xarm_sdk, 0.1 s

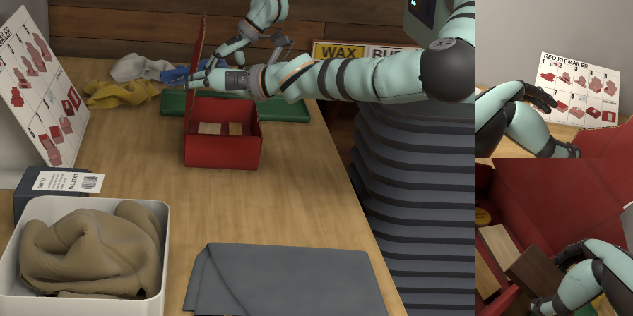R 467 -175 114, -1 0 -100, 98 20 -1, 47, tips 13 9 105, 18 69 105, 3 69 105. L 523 175 217, 34 -82 -46, -94 -32 -12, 59, tips 13 -3 105, 18 -74 105, 3 -75 105. Base. Camera 569 1490 645, -8 -91 -40, -100 5 7
right.set_servo_cartesian([467.5, -174.8, 114.3, -179.7, -0.1, 101.3])
right.set_gripper_position(494)
right.move_thumb(12.9, 9.3, 104.6)
right.move_index(17.8, 68.6, 105.3)
right.move_middle(3.4, 68.9, 105.3)
left.set_servo_cartesian([522.6, 174.6, 217.4, -165.8, -61.9, -83.8])
left.set_gripper_position(617)
left.move_thumb(12.8, -3.5, 104.5)
left.move_index(17.8, -74.4, 105.2)
left.move_middle(3.2, -74.8, 105.0)
base.move(0.0, 0.0, 0.0)

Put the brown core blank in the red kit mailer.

right.set_servo_cartesian([472.0, -135.0, 115.8, -179.6, -0.1, 94.5])
right.set_gripper_position(340)
right.move_thumb(13.6, 25.9, 102.5)
right.move_index(17.6, 58.2, 104.2)
right.move_middle(3.4, 61.5, 104.2)
left.set_servo_cartesian([522.4, 174.9, 217.6, -165.7, -62.0, -83.9])
left.set_gripper_position(620)
left.move_thumb(12.8, -3.3, 104.5)
left.move_middle(3.2, -74.9, 104.9)
